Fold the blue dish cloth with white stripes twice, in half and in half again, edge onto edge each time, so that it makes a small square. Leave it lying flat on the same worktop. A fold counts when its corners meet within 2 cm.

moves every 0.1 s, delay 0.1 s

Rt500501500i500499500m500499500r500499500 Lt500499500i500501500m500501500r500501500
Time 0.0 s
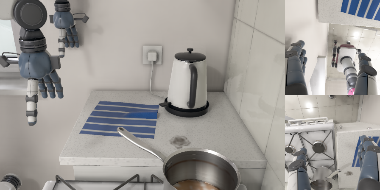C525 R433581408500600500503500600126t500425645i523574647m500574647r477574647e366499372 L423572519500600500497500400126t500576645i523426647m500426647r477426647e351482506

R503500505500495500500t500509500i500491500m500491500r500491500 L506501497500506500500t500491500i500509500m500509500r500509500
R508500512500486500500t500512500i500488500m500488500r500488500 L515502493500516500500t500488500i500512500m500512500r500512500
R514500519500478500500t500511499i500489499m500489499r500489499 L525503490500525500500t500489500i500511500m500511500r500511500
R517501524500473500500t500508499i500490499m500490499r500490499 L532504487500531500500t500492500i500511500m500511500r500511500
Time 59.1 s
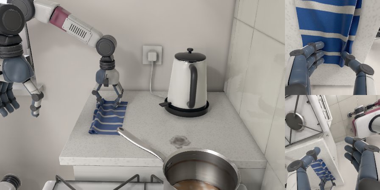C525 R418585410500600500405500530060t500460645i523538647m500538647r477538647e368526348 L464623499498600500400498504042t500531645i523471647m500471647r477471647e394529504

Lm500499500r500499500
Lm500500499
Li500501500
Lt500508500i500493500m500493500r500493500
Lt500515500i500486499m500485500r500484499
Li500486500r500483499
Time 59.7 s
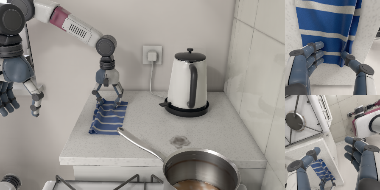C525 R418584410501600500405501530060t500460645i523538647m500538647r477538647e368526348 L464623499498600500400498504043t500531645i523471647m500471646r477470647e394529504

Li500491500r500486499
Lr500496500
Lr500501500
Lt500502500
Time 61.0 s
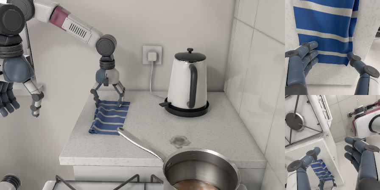C525 R418585410500600500405500530060t500460645i523538647m500538647r477538647e368526348 L464622499498600500400498504073t500546645i523456647m500456646r477456646e394529504

L500489494t500499500
L499491485500501500500
L497494472500502500500i500501500
L496496462500504500500
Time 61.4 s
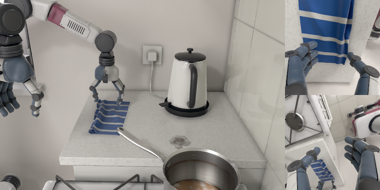C525 R418585410500600500405501530060t500460645i523538647m500538647r477538647e368526348 L464618494497600500400497505072t500546645i523455647m500456646r477456646e393528502

L495497456500505500500
L495497458500504501500e498504484
L495498467500503501500e502504494
L498500479e501502501
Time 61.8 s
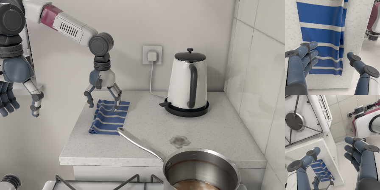C525 R418585410500600500405500530060t500460645i523538647m500538647r477538647e368526348 L462616479497600501401497510072t500546645i523456647m500456646r477456646e391529494

L499500491499501500500
hold
hold
L501501500
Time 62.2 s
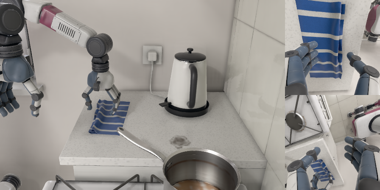C525 R418584410501600500405501530060t500460645i523538647m500538647r477538647e368526348 L461616473497600500401497512072t500546645i523456647m500456646r477456646e392529494

Lt500492500i500508500m500508500r500508500
L501501500t500488500i500512500m500512500r500512500
L501503500500500499500t500488500i500512500m500512500r500512500
L501505500t500498500i500501500m500501500r500501500
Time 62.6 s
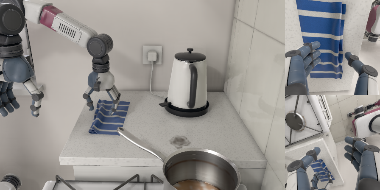C525 R418584410501600500405501530060t500460645i523538647m500538647r477538647e368526348 L461616473497600500401497512057t500539645i523464647m500464646r477464646e392530494

L501506499t500489498i500505499m500505499r500505499
L501508500t500495500i500504500m500504500r500505500
L501509500t500490498i500506499m500506499
L502506500t500499501i500501501m500501501r500501501
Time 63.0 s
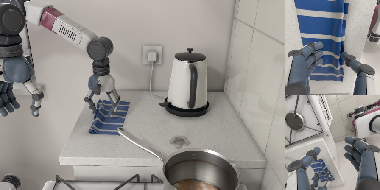C525 R418585410500600500405501530060t500460645i523538647m500538647r477538647e368526348 L462619473497600500401497512043t500531644i523470646m500470646r477470646e393531494

L505503499t500494499i500503500m500503500r500502500
L511501499t500502501i500500501m500500501r500501500
L513502499
L511502499
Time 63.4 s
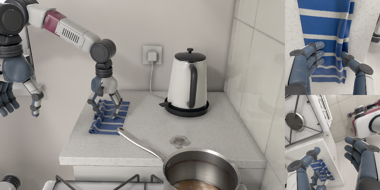C525 R418584410501600500405501530060t500460645i523538647m500538647r477538647e368526348 L465621473497600500401497512039t500528644i523471647m500471647r477471646e395533494

L506503499
L502503499
L500504500t500501500
L500503500
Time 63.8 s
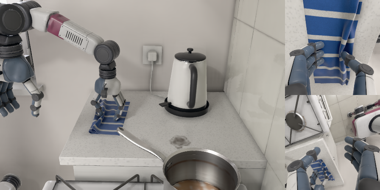C525 R418584410501600500405501530060t500460645i523538647m500538647r477538647e368526348 L467622472497600500401497512041t500530645i523471647m500471647r477471646e397537494

hold
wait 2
L500501500
L500503500
L500503500
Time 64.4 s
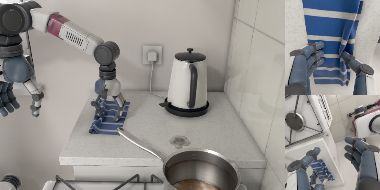C525 R418585410500600500405500530060t500460645i523538647m500538647r477538647e368526348 L467623472497600500401497512042t500530645i523471647m500471647r477471646e397537494

L500503500
hold
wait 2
L496503500t500508500i500492500m500491500r500491501
L493503501500500502500t500516500i500481499m500480499r500480500
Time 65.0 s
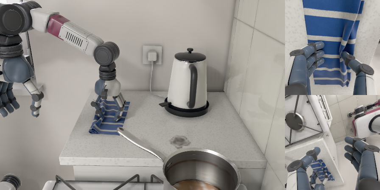C525 R418585410500600500405500530060t500460645i523538647m500538647r477538647e368526348 L467623472498600500401498512041t500530645i523471647m500471647r477472646e397537494

L491503501t500519500i500474498m500474498r500473499
L492503501i500476498m500476498r500475498
L492503501i500483498m500483498r500481498
L493502501
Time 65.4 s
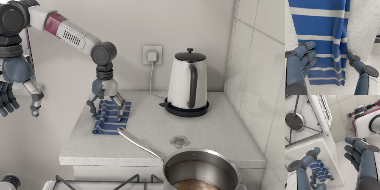C525 R418585410500600500405500530060t500460645i523538647m500538647r477538647e368526348 L464623473497600500401497512081t500547645i523448646m500448646r477449646e395535494

L495502500i500497500m500497500r500495500
L498501500i500501501m500501501r500500501
Li500505501m500505501r500504501
Li500507501m500507501r500506501
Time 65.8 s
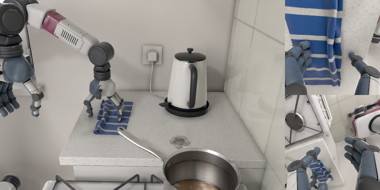C525 R418585410500600500405500530060t500460645i523538647m500538647r477538647e368526348 L462623473497600500401497512092t500550645i523439645m500440645r477439645e394533494

Li500508501m500508501r500508501
Li500508501m500508501r500509501
Li500507501m500507501r500508501
Li500506501m500506501r500507501
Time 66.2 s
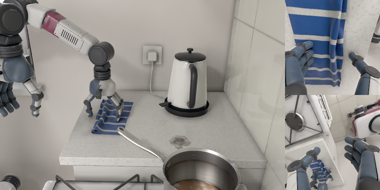C525 R418585410500600500405501530060t500460645i523538647m500538647r477538647e368526348 L462623473497600500401497512087t500550645i523446646m500446646r477444646e394533494

Li500505501m500505501r500506501
Li500504501m500504501r500506501
Lm500503501
hold
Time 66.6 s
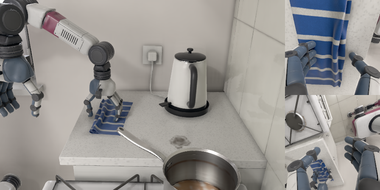C525 R418585410500600500405501530060t500460645i523538647m500538647r477538647e368526348 L462623473497600500401497512081t500551645i523452647m500452647r477452647e394533494

hold
Li500501500r500502501
L499500500m500501500
L499492499r500501500
L500486495i500499500
L500486488i500498500m500499500r500498500e500500498
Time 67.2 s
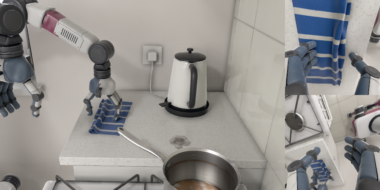C525 R418585410500600500405500530060t500460645i523538647m500538647r477538647e368526348 L462621473497600500401497512080t500551645i523453647m500453647r477454647e394532494

L500491479m500498500r500497500e503504497
L501494468e506511491
L501496463501500501500e505515489
L500497468e508516492
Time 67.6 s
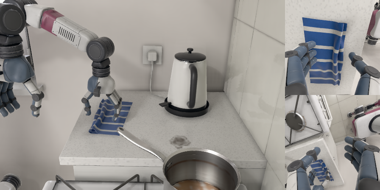C525 R418585410500600500405500530060t500460645i523538647m500538647r477538647e368526348 L462617462496600500401496512082t500551645i523452647m500452647r477452647e394534492

L500499478e506512495
L500501489e503506498
hold
L500500500
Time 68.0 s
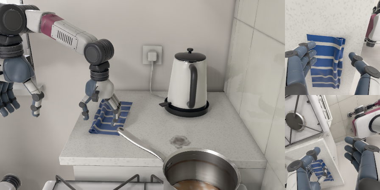C525 R418585410500600500405500530060t500460645i523538647m500538647r477538647e368526348 L462616454495600501401495512082t500551645i523451647m500451647r477451647e396539489

hold
Lt500492500i500506500m500506500r500505500
L502502501499499500500t500487500i500511500m500511500r500511500
L502503501i500511500m500511500
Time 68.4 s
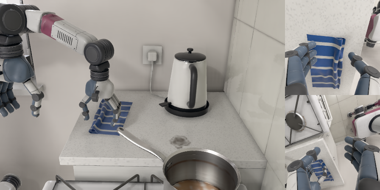C525 R418585410500600500405500530060t500460645i523538647m500538647r477538647e368526348 L462616454496600501401495512076t500547645i523454647m500454647r477454647e396539489

L502505501t500492500i500512500m500511500r500511500
L501506500500500499500t500491500i500511500m500511500r500511500
L500508499t500495499i500502499m500503499r500503499
L500508500t500499500i500502500m500502500r500502500
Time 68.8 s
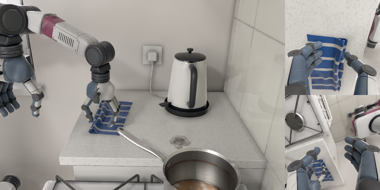C525 R418585410500600500405500530060t500460645i523538647m500538647r477538647e368526348 L463618454496600500401496511051t500536645i523468647m500468647r477467647e397540490

L502507500t500498500i500502500m500502500r500502500
L506504500t500487498i500508499m500508499r500508499
L511502499t500496500i500503500m500503500r500504500
L513501498t500490498i500506499m500506499r500506499
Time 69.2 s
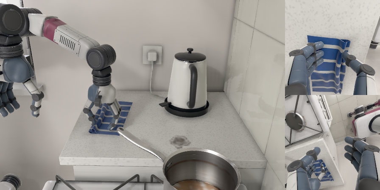C525 R418585410500600500405501530060t500460645i523538647m500538647r477538647e368526348 L465620454496600500401496511040t500530644i523472646m500472646r477471646e398541489

L511502498t500502501i500499500m500499500r500499500
L507503499i500498500
L503504500e505507504
L501504500e505504506
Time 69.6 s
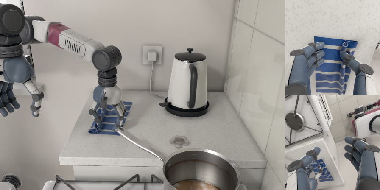C525 R418585410500600500405501530060t500460645i523538647m500538647r477538647e368526348 L469621454496600500401496511039t500529645i523472646m500472646r477472646e401548488

Le502501503
hold
hold
hold
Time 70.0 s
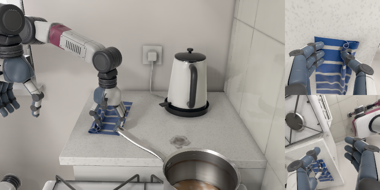C525 R418585410500600500405500530060t500460645i523538647m500538647r477538647e368526348 L469622454496600500401496511041t500530645i523471646m500472646r477471646e402549490

hold
L500501500
L500502500
L500503500
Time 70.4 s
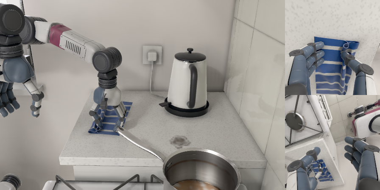C525 R418585410500600500405500530060t500460645i523538647m500538647r477538647e368526348 L469622454496600500401496511041t500530645i523471646m500472646r477471646e402549490

L500503500
L500503500
Lm500499501
hold
Li500499501m500498501r500499501
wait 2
L497503500500500503500t500507500i500492501m500491501r500492501
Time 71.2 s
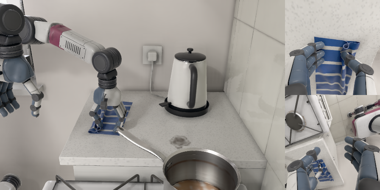C525 R418585410500600500405500530060t500460645i523538647m500538647r477538647e368526348 L469623454497600500401497511040t500530645i523472646m500472647r477472647e402549490

L495503500500500505500t500515500i500481500m500480500r500481500
L493503501t500516500i500477499m500475499r500476499
L493504501t500512500i500479499m500477499r500478499
L493504501i500485499m500483499r500484499
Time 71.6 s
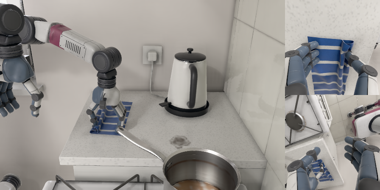C525 R418585410500600500405501530060t500460645i523538647m500538647r477538647e368526348 L467622454494600500401494511071t500543645i523454646m500454646r477455646e402549490

L493504500t500504500m500490499r500490499
Lt500499500m500496500r500496500
Lt500492499i500507501m500507501r500507501
Lt500482498i500514501m500514501r500514501
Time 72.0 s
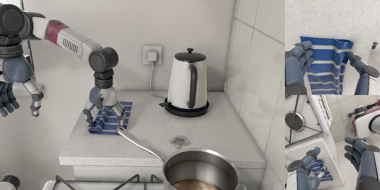C525 R418585410500600500405500530060t500460645i523538647m500538647r477538647e368526348 L465623454494600500401494511085t500546645i523444646m500443646r477444646e400545491

Lt500474495i500520501m500520501r500520501
Lt500475494i500518500m500518500r500518500
L498504501t500479494i500518498m500518498r500519498
Lt500489498i500514499m500514499r500514499
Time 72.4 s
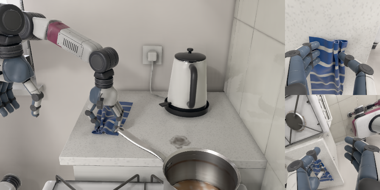C525 R418585410500600500405501530060t500460645i523538647m500538647r477538647e368526348 L465623454494600500401494511040t500521641i523463646m500463646r477463646e400545491

Lt500498502i500508500m500508500
Lt500502503i500504501m500504501
Lt500503503r500502501
Lt500503503
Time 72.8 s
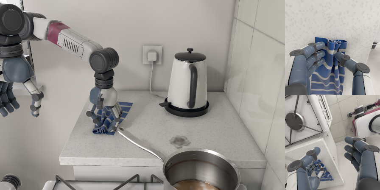C525 R418584410501600500405501530060t500460645i523538647m500538647r477538647e368526348 L465623454493600500401494511025t500516642i523474646m500474646r477474645e401545491

Lt500503502
hold
hold
L499497500t500502501
L498491500t500505501i500499501m500498501r500498501
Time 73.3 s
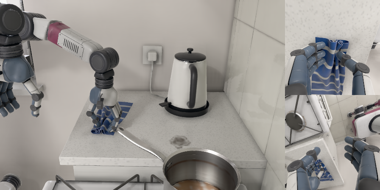C525 R418585410500600500405501530060t500460645i523538647m500538647r477538647e368526348 L465623454493600500401493511027t500519644i523474646m500474646r477475646e401546491

L498487500t500510501i500496501m500496501r500496501
L497487500501501500500t500512500i500495500m500495500r500495500
L497490499501501499500t500510500i500496500r500496500
L497494499t500506500m500498500
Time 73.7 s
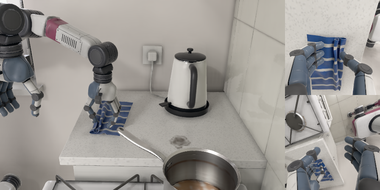C525 R418584410501600500405501530060t500460645i523538647m500538647r477538647e368526348 L464618454493600501401493512041t500528645i523470647m500470646r477471646e399543491

L498497500500500499500
hold
L500500500
hold
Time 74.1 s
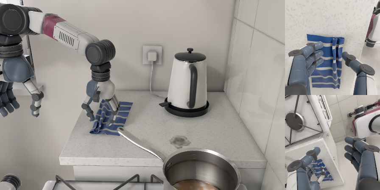C525 R418584410501600500405501530060t500460645i523538647m500538647r477538647e368526348 L463616454495600501401495512046t500532645i523469647m500469647r477469646e398541491

hold
L502502500
L504504500
L505507500
L505508500500500499500
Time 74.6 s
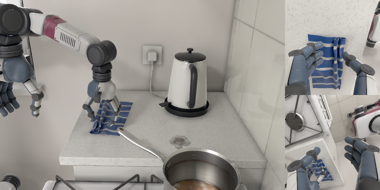C525 R418584410501600500405501530060t500460645i523538647m500538647r477538647e368526348 L464617454495600501401494512046t500532645i523469647m500469647r477469646e399542491

L505507499
L504507499
L503507500
L503505500
